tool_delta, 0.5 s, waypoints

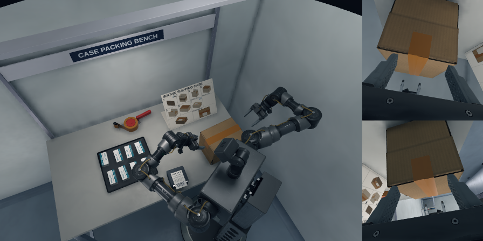R 490 1415 947, -63 71 -32, 45 0 -89, 80. L 142 1414 771, 63 71 32, -45 0 89, 80. Base. Camera 1649, 1 83 55, 100 -2 0

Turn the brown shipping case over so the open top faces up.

R532497577497471498500 L534494578497471497500 B500500500
